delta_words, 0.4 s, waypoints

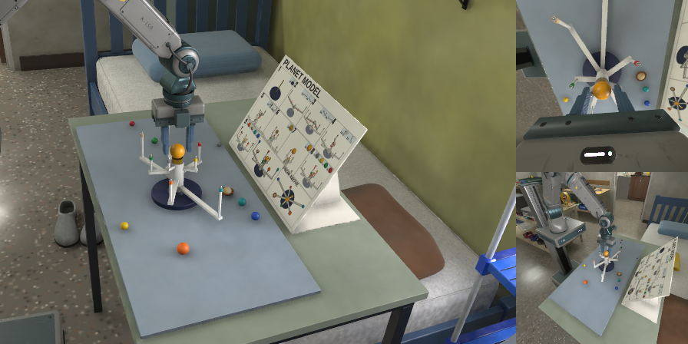R -125 714 1147, 0 100 0, 93 0 35, 44. Base. Camera 865, 5 56 83, 100 -9 0

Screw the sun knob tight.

R down 1 ccw 55 B500500500
